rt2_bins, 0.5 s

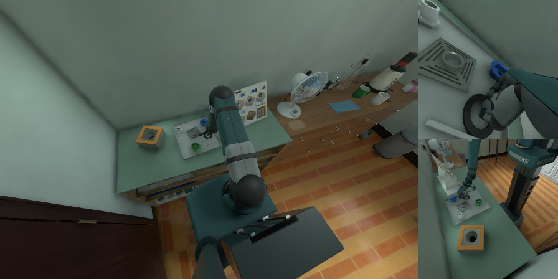R 614 -74 803, 0 0 -100, 99 -16 0, 0, tips 18 37 105, 18 60 107, 6 44 65. Base. Camera 5 148 1728, 50 -19 -85, -36 -93 0

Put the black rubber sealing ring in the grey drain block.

0 128 128 146 128 128 128 254 128 128 128 128 128 128 128 128 128 128 128 128
